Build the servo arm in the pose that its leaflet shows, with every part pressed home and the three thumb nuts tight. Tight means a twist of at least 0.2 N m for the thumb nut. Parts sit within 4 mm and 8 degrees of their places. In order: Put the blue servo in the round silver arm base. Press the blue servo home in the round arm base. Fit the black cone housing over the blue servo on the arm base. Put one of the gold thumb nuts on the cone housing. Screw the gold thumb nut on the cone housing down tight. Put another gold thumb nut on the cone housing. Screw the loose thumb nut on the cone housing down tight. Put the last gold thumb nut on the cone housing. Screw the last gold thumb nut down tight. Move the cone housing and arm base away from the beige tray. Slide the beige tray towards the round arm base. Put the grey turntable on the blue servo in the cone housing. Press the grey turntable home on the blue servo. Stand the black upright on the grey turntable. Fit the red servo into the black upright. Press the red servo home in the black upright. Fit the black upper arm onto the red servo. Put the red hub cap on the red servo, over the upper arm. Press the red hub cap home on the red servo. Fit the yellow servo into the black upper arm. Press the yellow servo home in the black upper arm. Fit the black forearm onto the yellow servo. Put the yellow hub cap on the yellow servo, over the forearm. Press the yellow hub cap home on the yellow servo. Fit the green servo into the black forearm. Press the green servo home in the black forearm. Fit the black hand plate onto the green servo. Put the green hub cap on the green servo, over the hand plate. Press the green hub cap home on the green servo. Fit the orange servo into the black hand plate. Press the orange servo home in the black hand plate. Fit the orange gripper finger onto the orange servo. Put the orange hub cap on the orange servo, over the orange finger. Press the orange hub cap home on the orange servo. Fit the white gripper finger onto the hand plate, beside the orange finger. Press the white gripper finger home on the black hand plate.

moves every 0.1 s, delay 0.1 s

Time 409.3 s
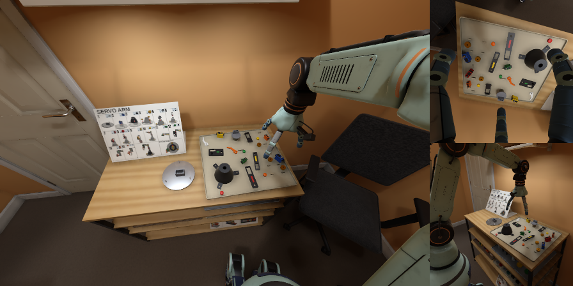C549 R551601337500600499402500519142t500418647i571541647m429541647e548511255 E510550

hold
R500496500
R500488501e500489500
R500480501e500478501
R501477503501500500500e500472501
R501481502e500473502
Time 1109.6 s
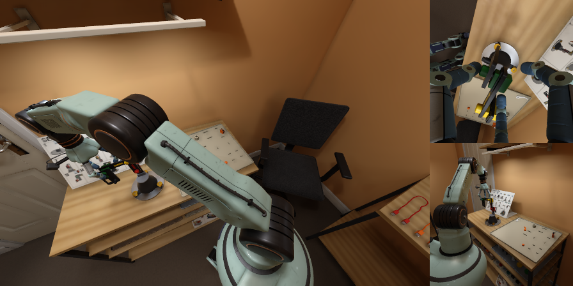C547 R382623328511599497468506595067t500457647i536521646m464520646e455544300 E452548

Rt500500501i496498500m504498500
Rt500500501i496498500m504498500
Ri496498500m504498500
Rt500501499i496497500m504498500
Ri496497500m504498500
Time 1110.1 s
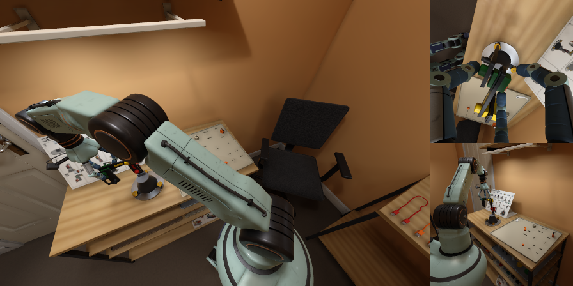C547 R382623328511599497468506595059t500455647i530517647m470517646e455544300 E452548

Ri496498500m504498500
Rt500501500i496498500m504498500
Ri496498500m504498500
Ri496498500m504498500
Rt500501500i496498500m504497500
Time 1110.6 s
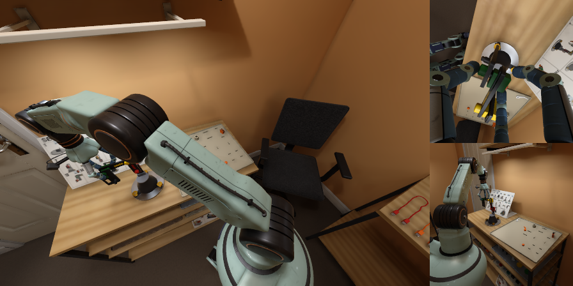C547 R382623328511599497468506595051t500454647i524514647m476514646e455544300 E452548

Ri496498500m499500500
Rt500501500i496497500
Ri496497500
Rt500505499i496497498m506497498
Rt500516497i485491492m518490492
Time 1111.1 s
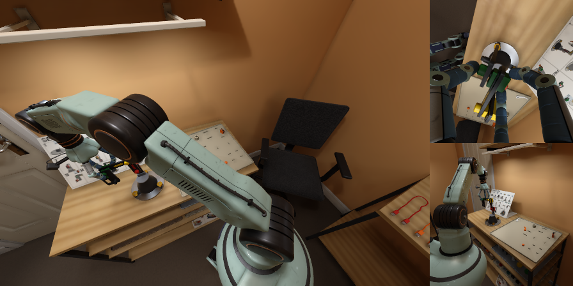C547 R382623328511599497468506595048t500454647i519511647m476514647e455544300 E452548

Rt500527493i473485482m530483483
Rt500534488i466481473m536479474
Rt500532489i466481473m535480475
Rm535480475
hold
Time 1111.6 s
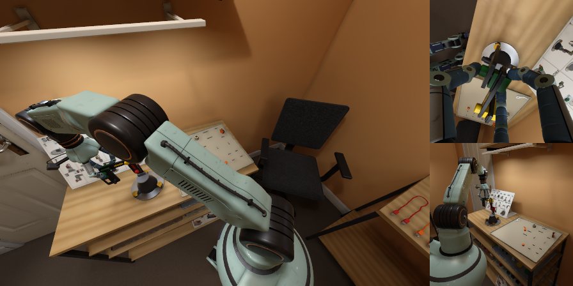C547 R382623328511599497468506595041t500459646i518509645m478512646e455544300 E452548

hold
Ri466482474
hold
Rm536480475
hold
hold
hold
hold
hold
Ri466483475
hold
hold
hold
hold
hold
Rm536481475
hold
hold
hold
hold
Ri465483474m536481474
Ri465484474
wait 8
Rt500529490
hold
Rt500517496i479490489m522488489
Rt500502500i498499500m503499500
Rt500498500i501501500m499501500
Rt500497500i503502500m497502500
Rt500492500i511507500m489507500
Rt500486500i524514499m480512499
